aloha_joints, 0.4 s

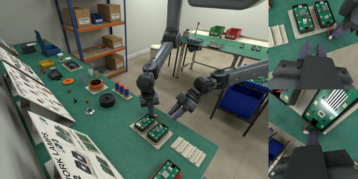R joints 0 -7 -12 75 -12 -83 -25, 367 -66 14, -15 12 -98, 75 -63 -19, 0. L joints -16 19 -46 98 18 -33 11, 334 46 54, 60 -27 -75, -41 -91 1, 26. Torso joints 622. Base. Camera 825 291 575, -56 -60 -57, -73 68 0
[-0.275, 0.339, -0.808, 1.707, 0.313, -0.584, 0.183, 0.27, -0.004, -0.130, -0.218, 1.313, -0.208, -1.451, -0.441, 0.00, 0.622, 0.000, 0.000, 0.000]

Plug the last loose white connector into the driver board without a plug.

[-0.243, 0.306, -0.886, 1.448, 0.331, 0.003, 0.183, 0.27, -0.003, -0.130, -0.218, 1.313, -0.208, -1.451, -0.442, 0.00, 0.622, 0.000, 0.000, 0.000]
